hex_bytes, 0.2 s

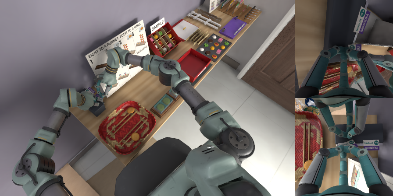R -213 772 495, -37 82 -43, -39 28 88, 0, tips 0 -6 145, 4 4 145, -8 3 147. L -258 799 462, 16 88 44, -15 -42 90, 0, tips 0 6 147, 6 -1 145, -4 -2 145. Base. Camera 873, 4 85 53, 100 -5 0

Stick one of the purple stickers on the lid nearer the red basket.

7FA77D7837C681F85BE158008008008008008008008008007F58137C6800800800B9C800800800800800800800800800800800800
